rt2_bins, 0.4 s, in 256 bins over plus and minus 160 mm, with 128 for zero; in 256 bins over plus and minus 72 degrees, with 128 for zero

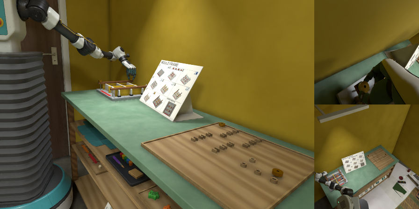R 386 -692 877, 0 0 -100, -56 -83 0, 12, tips 15 28 124, 15 66 126, 7 45 63, -10 43 56, -22 42 51. Base. Camera -1259 -631 1126, 95 -16 -27, -15 -99 5

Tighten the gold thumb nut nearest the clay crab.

0 128 128 128 128 128 175 196 128 121 128 128 136 128 128 127 133 128 127 131 128 127 131 128 128 128
